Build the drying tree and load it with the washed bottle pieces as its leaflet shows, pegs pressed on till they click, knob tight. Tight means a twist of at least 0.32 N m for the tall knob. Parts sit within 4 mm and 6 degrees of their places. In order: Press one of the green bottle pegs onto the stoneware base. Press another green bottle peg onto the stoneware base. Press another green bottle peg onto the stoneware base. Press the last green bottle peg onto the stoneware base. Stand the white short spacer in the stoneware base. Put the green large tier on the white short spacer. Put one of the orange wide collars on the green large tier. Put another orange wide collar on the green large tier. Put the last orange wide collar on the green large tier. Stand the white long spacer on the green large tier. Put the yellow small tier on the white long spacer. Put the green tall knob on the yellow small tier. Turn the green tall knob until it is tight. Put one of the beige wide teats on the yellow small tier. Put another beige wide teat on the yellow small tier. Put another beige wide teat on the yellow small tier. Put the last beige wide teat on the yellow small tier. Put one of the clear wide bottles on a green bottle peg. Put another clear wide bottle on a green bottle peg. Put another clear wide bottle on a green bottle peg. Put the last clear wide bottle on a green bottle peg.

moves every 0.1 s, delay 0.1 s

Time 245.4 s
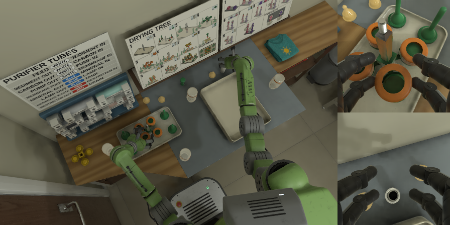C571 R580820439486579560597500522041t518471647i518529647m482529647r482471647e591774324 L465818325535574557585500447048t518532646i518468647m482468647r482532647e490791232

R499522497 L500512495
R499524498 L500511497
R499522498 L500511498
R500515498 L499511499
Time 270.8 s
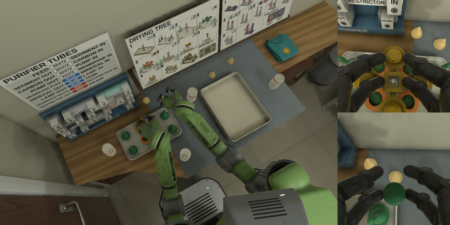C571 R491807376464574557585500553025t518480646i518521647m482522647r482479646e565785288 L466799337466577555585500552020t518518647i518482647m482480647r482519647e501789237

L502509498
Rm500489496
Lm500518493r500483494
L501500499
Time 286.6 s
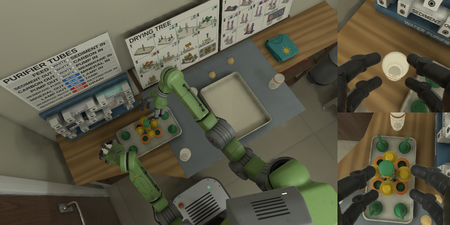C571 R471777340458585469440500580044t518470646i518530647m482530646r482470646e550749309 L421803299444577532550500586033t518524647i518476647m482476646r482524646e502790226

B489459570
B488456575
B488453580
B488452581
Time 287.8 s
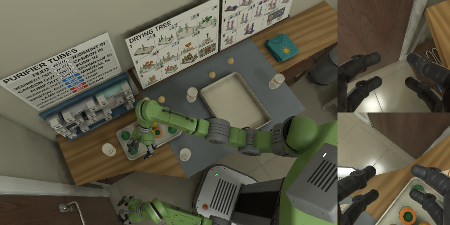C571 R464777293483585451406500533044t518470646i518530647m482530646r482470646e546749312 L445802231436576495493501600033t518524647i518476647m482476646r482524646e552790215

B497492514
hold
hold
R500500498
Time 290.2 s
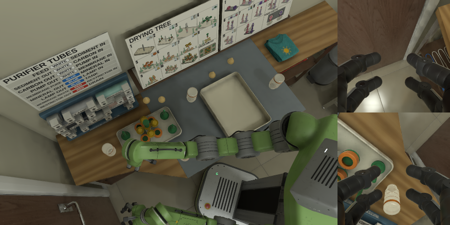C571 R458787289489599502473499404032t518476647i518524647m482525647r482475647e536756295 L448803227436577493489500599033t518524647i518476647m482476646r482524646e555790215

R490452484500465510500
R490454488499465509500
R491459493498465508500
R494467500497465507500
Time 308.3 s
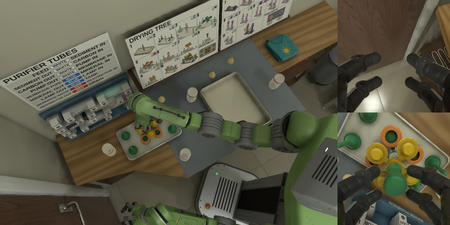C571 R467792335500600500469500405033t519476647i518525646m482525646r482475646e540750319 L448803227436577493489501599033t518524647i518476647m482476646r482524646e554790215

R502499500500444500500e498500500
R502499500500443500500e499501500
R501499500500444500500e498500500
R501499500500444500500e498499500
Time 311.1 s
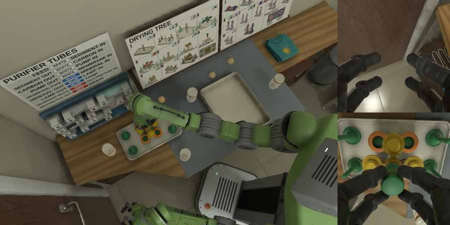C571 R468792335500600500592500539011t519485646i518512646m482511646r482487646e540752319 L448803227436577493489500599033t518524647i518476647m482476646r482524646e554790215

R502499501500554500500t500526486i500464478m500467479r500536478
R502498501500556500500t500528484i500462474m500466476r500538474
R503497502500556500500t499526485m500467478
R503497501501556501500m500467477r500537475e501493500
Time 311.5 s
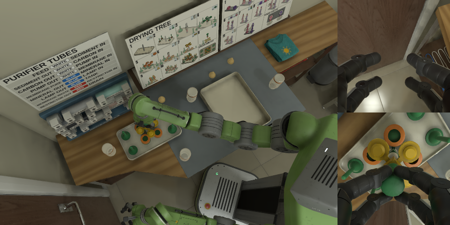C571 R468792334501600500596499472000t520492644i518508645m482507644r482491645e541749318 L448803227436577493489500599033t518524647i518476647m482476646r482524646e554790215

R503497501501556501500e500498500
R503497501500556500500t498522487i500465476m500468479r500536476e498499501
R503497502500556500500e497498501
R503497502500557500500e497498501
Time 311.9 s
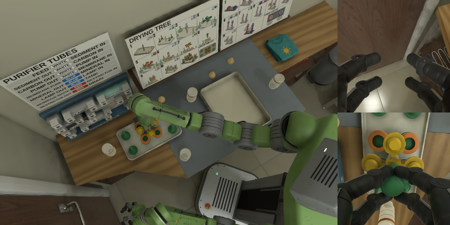C571 R467792334500600499547499412000t520493644i518507645m482507644r482491645e542747318 L448803227436577493489500599033t518524647i518476647m482476646r482524646e554791215

R503497502500556500500t498521488i500466477m500469479r500535477e498498501
R504497502500556500500t498520488i500466478m500470480r500535478e498498501
R504497502500556500500t498520489i500467479m500470481r500534479e498499501
R504497502500557500500t498519489m500471481r500533479e498498501
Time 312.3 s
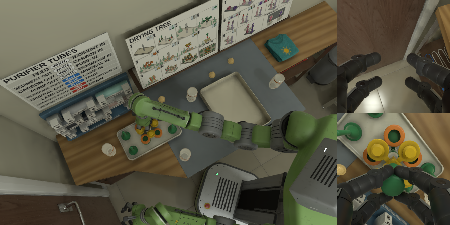C571 R467792334500600499470499405000t520493644i518508645m482507644r482492645e541747318 L448803227436577493489500599033t518524647i518476647m482476646r482524646e555791215

R505497502500556500500i500468479e498499501
R505497501500556499500t498518490i500468481m500472483r500532481e498499501
R505497501500556499500t498517491i500469482m500473484r500531482e498499501
R505497501500556500500i500470482r500530482e498498501
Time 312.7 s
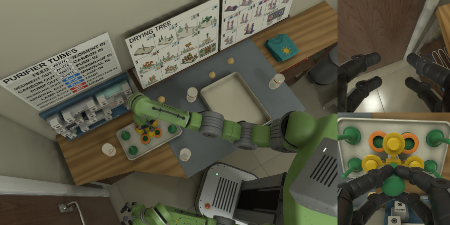C571 R467792335500600499410500456000t520493644i518508645m482507644r482492645e541747318 L448803227436577493489501599033t518524647i518476647m482476646r482524646e555791215

R505497501500556500500t498516491i500470483m500474485r500529483e499499501
R505497501500556500500t498515493i500472485m500476487r500527485e498499501
R504497500500556500500t498513493i500474486m500478488r500525486e498499501
R504497500500556500500t498512494i500475487m500479489r500523488e498499500
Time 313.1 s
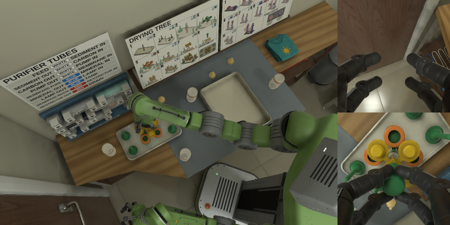C571 R467792335500600500406500533000t520493645i518509646m482508645r482492646e542747318 L448803227436577493489501599033t518524647i518476647m482476646r482524646e555791215

R504498500500556500500t498511495i500478489m500481491r500521490e497499500
R504498500500556500500t498509495i500480490m500483492r500519491e497499501
R504498500500556500500t498509496i500482492m500485493r500517492e498500501
R504498500500557500500t498507497i500484493m500487494r500515493e497499501
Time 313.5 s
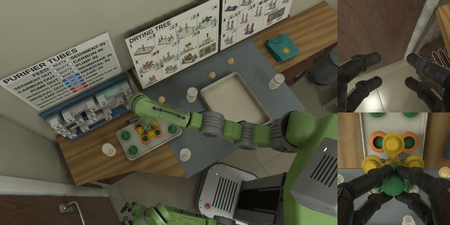C571 R467792335500600500458500591001t520492645i518509646m482508645r482492646e542747318 L448803227436577493489501599033t518524647i518476647m482476646r482524646e555791215

R504498500500553500500t498506497i500486494m500488495r500514494e498499501
R504498500500534500500i500487495m500490496r500512495e498500501
R503498500500513500500t498505497i500489495m500491496r500511495
Rt498505498i500490496m500492497r500510495
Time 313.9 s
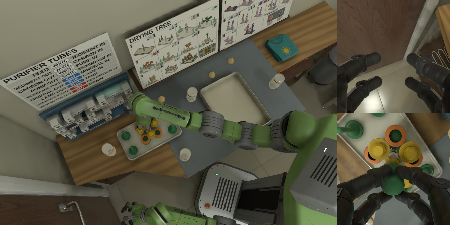C571 R468792335500600500517500599002t520492646i518509646m482508646r482491647e542747318 L448803227436577493489501599033t518524647i518476647m482476646r482524646e555791215

hold
Rt499505498
Rt499500499i500496497m500498498r500505497
R503499499500498500500t499491500i500507499m500508500r500494499
R503499499500497500500t499485501i500514500m500515501r500487500
R503498499t499485502i500516502m500516502r500486501
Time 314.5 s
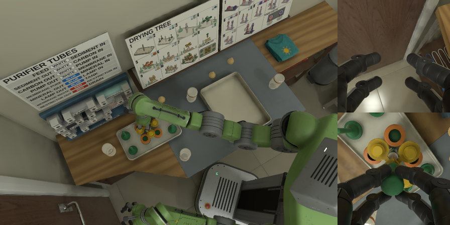C571 R468792335500600500517500598004t520490645i518510645m482510645r482489646e541747318 L448803227436577493489501599033t518524647i518476647m482476646r482524646e554791215

R502498499500498500500t498489501i500513501r500487501
R501499500500494500500t499497500i500505500m500504500r500495500
R501500500500478500500i500501500r500499500
R501499501500460500500t500501500i500499500
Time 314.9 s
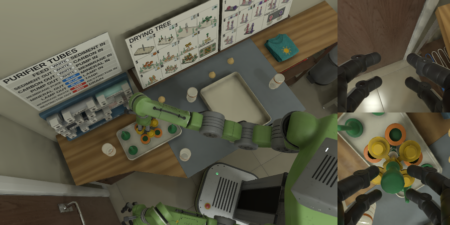C571 R468792335500600500513500599035t519474647i518526647m482524647r482474647e541747318 L448802227436577493489500599033t518524647i518476647m482476646r482524646e554791215

R502499500500449500500t500501500
R502498500500445500500
R502499500500444500500e497504501
R502499500499444500500e498500501
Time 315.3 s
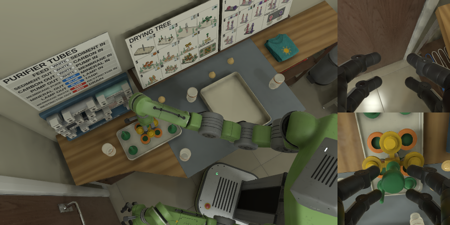C571 R468792335500600500450500587034t519475647i518525647m482524646r482475647e541750318 L448803227436577493489501599033t518524647i518476647m482476646r482524646e554791215

R502499500499444500500e498498501
R501500500500444500500e499499501
R501499500500444500500
R502499499500444500500e499499500 Le499501500
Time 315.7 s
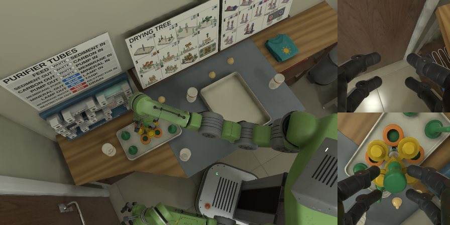C571 R468791335500600500403500525033t519475647i518525647m482524646r482475647e541750319 L448803227436577493489501599033t518524647i518476647m482476646r482524646e554790215

R502499500500444500500
R502499500500444500500e499499500 Le498501500
R502499499500444500500e498500500
R501499499500444500500e498498500
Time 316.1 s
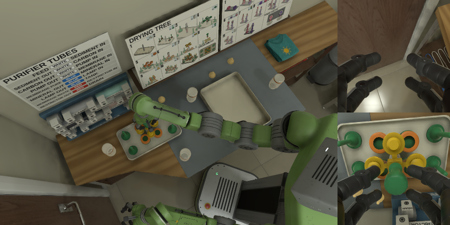C571 R468792335500600500415500447033t519475647i518525647m482524646r482475647e540750319 L448803227436577493489500599033t518524647i518476647m482476646r482524646e554791215

R501500499500444500500e498499500
R501499500500444500500
R502499500500444500500e499499500 Le499501500
R502499500500444500500e499498500
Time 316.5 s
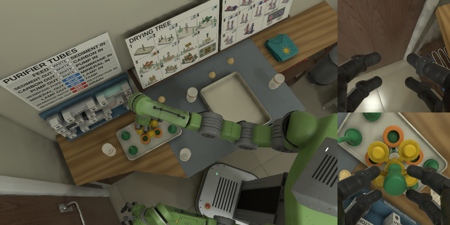C571 R468791335500600500478500402033t519475647i518525647m482524646r482475647e540750319 L448803227436577493489500599033t518524647i518476647m482476646r482524646e554791215

R502499500500444500500e500497500 Le498502501
R502500500500443500500e499501500
R502498500500444500500e499500500 Le499498500
R502499499500444500500e499501501
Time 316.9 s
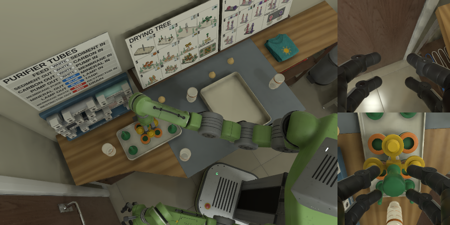C571 R468791335500600500555500417033t519475647i518525647m482524646r482475647e540750319 L448803227436577493489501599033t518524647i518476647m482476646r482524646e554792215

R502498499500444500500e500499500 Le499499500
R502500499500444500500e498501500
R501499500500444501500e498502501
R501500500500444500500
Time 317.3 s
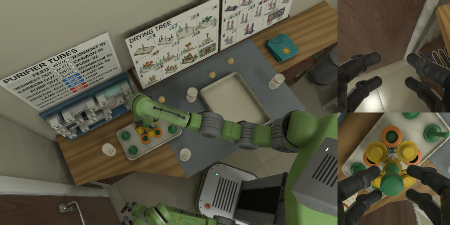C571 R468791335501600500598499481033t519475647i518525647m482524646r482475647e540750318 L448803227436577493489501599033t518524647i518476647m482476646r482524646e554791215

R501499501500443500500
R501499500500447500500
R502499500500466500500
R502499500500487500500
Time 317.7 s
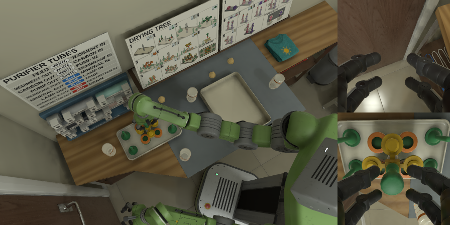C571 R468791335500600500583500556033t519475647i518525647m482524646r482475647e539753319 L448803227436577493489501599033t518524647i518476647m482476646r482524646e554792215

hold
hold
R502500500t500503500i500497500m500498500r500503500
R502500500500501500500t500505500i500495500m500495500r500505500
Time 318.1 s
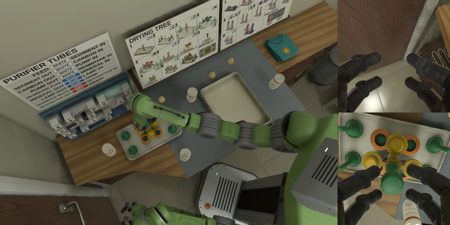C571 R468791335500600500576500565033t519476647i518525647m482524646r482475647e539753319 L448803227436577493489501599033t518524647i518476647m482476646r482524646e554792215

R502500500500502500500t500505500i500495500r500505500
R501499500t500505500i500495500m500495500r500505500
R501499500500502500500t500505500i500495500m500495500r500505500
R501499499500502500500t500505500i500495500m500495500r500505500
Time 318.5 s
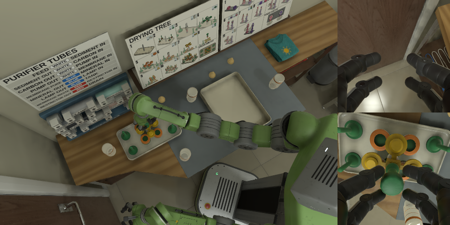C571 R468791335500600500577499564021t519482647i518519647m482519646r482481647e539753319 L448803227436577493489501599033t518524647i518476647m482476646r482524646e554792215

R502499499500502501500t500505500i500495500m500495500r500505500
R502499499500502501500t500505500i500495500m500495500r500505500
Rt499500500i500495500m500495500r500505500
R503499501500505500500t500505498i500494498m500495498r500506498
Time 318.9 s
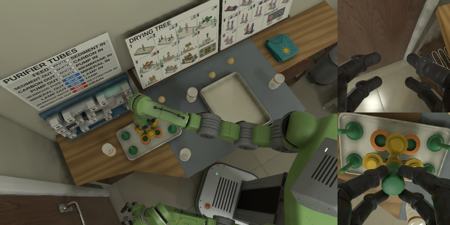C571 R468791335500600500579500562010t519487647i518513647m482513647r482486647e539753319 L448803227436577493489501599033t518524647i518476647m482476646r482524646e554792215

R503499501500520500500t500513494i500483492m500484492r500517492
R502499501500537500500t500520490i500475486m500476487r500526486
R502498501500549500500t500523488i500473484m500473485r500530483
R503498501500555500500t500524487i500469481m500470482r500532480
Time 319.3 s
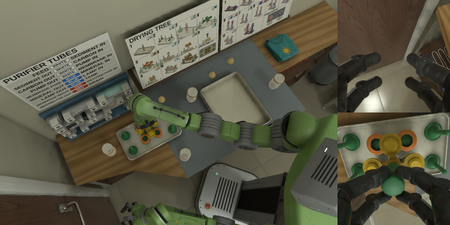C571 R468792335500600500595500531004t519489646i518509645m482509645r482490645e540752319 L448803227436577493489500599033t518524647i518476647m482476646r482524646e554792215

R503497501500556500500t499526485i500466477m500466477r500535476
R502497501500556500500t498521487i500468479m500468479r500534478
R502496501501556500500t498519489i500470481m500470481r500532480e501493500
R503496501501557500500t498517490i500472483m500472483r500530482e499501500 Le499497500
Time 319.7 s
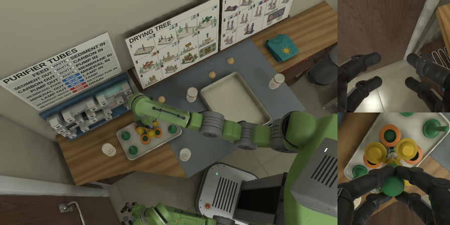C571 R468792334501600499589499454000t520494644i518508645m482508644r482490645e541747318 L448803227436577493489500599033t518524647i518476647m482476646r482524646e554792215

R503496502501557500500t498516491i500473484m500473484r500529483e497502501
R503496502500556500500i500474484m500474485r500528484e498499501
R503496502501556500500t498515491m500475485r500527484e498498501
R504496501501557500500i500475486m500475486r500527485e498498500
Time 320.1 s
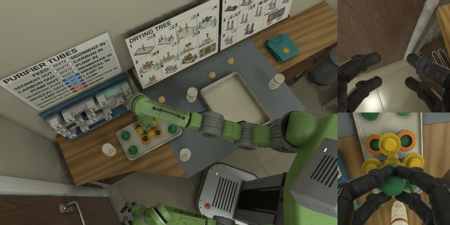C571 R467792334500600499529499404000t520494644i518508645m482509645r482490645e541747318 L448803227436577493489500599033t518524647i518476647m482476646r482524646e554791215

R504496502501557500500t498514492i500476486m500476486r500526485e498498500
R504496502500557500500e498498501
R504497502500556500500e498499501
R505497502500556500500e497499501
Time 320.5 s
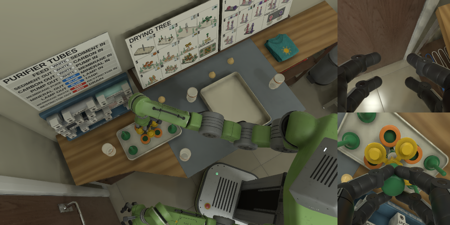C571 R467792335500600499443499418000t520494644i518508645m482509645r482490645e541748318 L448803227436577493489500599033t518524647i518476647m482476646r482524646e554791215

R504497502500557499500e498498501
R504497501500557499500e497497501
R505496501500556500500e497498501
R505496501500556500500e499499500
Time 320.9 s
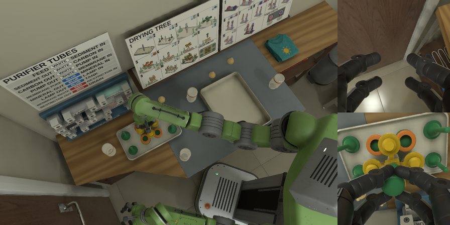C571 R467792335500600500403500475000t520494644i518509645m482509645r482490645e541747318 L448803227436577493489500599033t518524647i518476647m482476646r482524646e554791215

R505496501500556500500e497498501
R505496500500556500500e497497501
R505496500500556500500e497497501
R505497500500556500500e497497501
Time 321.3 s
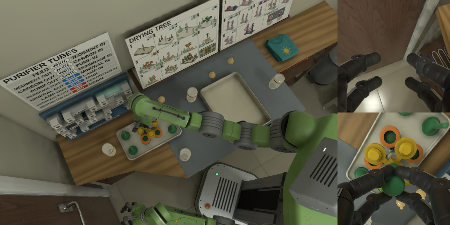C571 R467792335500600500414500551000t520494644i518509645m482509645r482490645e542748318 L448803227436577493489501599033t518524647i518476647m482476646r482524646e554791215

R505497500500557500500e497497501
R505497500500556500500e497498501
R504497500500556500500e497499501
R504497500500553500500e497498501
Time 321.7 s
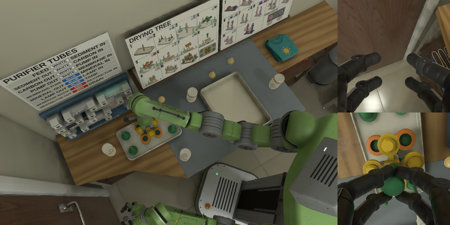C571 R467792335500600500477500597000t520494644i518509645m482509645r482490645e542747318 L448803227436577493489501599033t518524647i518476647m482476646r482524646e555791215

R504497500500534500500
hold
R504496500500502500500
hold
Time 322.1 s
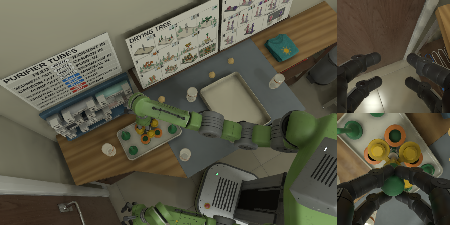C571 R468792335501600500518500598000t520494644i518508645m482509645r482490645e541747318 L448803227436577493489501599033t518524647i518476647m482476646r482524646e554791215

hold
R504496499500499501500
R503496499500498501500t499507496i500485492m500485492r500517491
Rt499493500i500502498m500502499r500500498
R503496499500498500500t499483502i500514501m500514502r500487501
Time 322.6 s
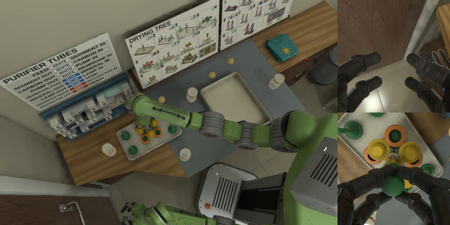C571 R468792335500600500517500599000t520494644i518509645m482509645r482490645e542747318 L448803227436577493489501599033t518524647i518476647m482476646r482524646e554791215

R503496499500497500500t499482502i500516502m500517502r500486501
R503496499500494500500t498483502i500517502m500515502r500486501
R502499499500478500500t499494501i500507501m500506501r500494501
R500500500500460500500t499500500i500501500r500499500
